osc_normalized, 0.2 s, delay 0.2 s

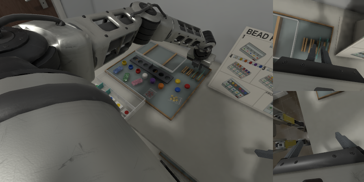R 350 -111 943, -4 50 -86, 100 8 0, 110. L 668 247 874, 44 6 -90, 13 -99 0, 18. Base. Head 50 53. Camera 88 57 1343, 39 46 -80, 77 -64 0

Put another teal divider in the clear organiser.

[0.000, 0.000, 0.000, 0.000, 0.000, 0.000, -1.00, -0.002, -0.006, -0.090, -0.001, 0.016, 0.005, 0.67, 0.000, 0.000, 0.000, 0.000, 0.000]
